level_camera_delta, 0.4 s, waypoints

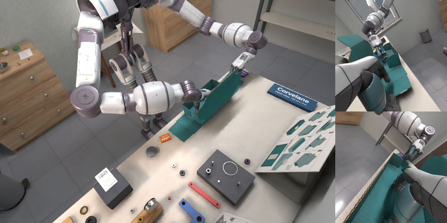R 119 886 740, 11 99 -9, 70 -2 71, 108, tips 17 -6 153, 28 121 155, 6 123 155. L 331 874 956, -14 98 -15, 69 20 69, 22, tips 24 -29 133, 25 -88 135, 9 -54 93. Base. Camera 907, -8 77 63, 99 10 0

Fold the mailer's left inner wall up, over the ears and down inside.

R498519498499500502502t504499500i503503500m500500500 L506520502497500503500t500500500i500500500m500500500 B500500500
